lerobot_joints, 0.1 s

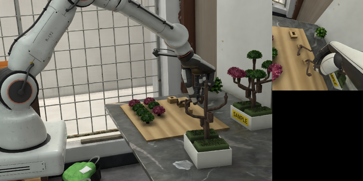R joints -22 34 89 -2 29 -33, 708 282 73, 3 -18 -98, 76 64 -10, 2, tips 22 53 176, 34 77 177, 9 76 178, -14 58 83, -30 58 75. Torso joints 430. Base. Camera 289 -1169 544, 11 96 -27, 99 -13 -6
{"j1.pos": -22.3, "j2.pos": 33.6, "j3.pos": 88.6, "j4.pos": -1.9, "j5.pos": 29.5, "j6.pos": -33.3, "grip.pos": 2, "thumb_x.pos": 21.7, "thumb_y.pos": 52.7, "thumb_z.pos": 176.1, "index_x.pos": 34.0, "index_y.pos": 76.9, "index_z.pos": 177.4, "middle_x.pos": 8.7, "middle_y.pos": 76.2, "middle_z.pos": 177.8, "ring_x.pos": -13.7, "ring_y.pos": 58.0, "ring_z.pos": 83.0, "little_x.pos": -30.1, "little_y.pos": 58.1, "little_z.pos": 75.2, "t1.pos": 430.0, "forward.pos": 0.0, "left.pos": 0.0, "turn_left.pos": 0.0}

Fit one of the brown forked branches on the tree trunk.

{"j1.pos": -22.2, "j2.pos": 33.4, "j3.pos": 88.4, "j4.pos": -2.2, "j5.pos": 30.1, "j6.pos": -33.4, "grip.pos": 0, "thumb_x.pos": 22.8, "thumb_y.pos": 66.6, "thumb_z.pos": 171.7, "index_x.pos": 31.9, "index_y.pos": 69.9, "index_z.pos": 175.5, "middle_x.pos": 8.2, "middle_y.pos": 69.7, "middle_z.pos": 174.9, "ring_x.pos": -14.7, "ring_y.pos": 58.9, "ring_z.pos": 80.3, "little_x.pos": -30.0, "little_y.pos": 58.9, "little_z.pos": 73.2, "t1.pos": 430.0, "forward.pos": 0.0, "left.pos": 0.1, "turn_left.pos": 0.0}
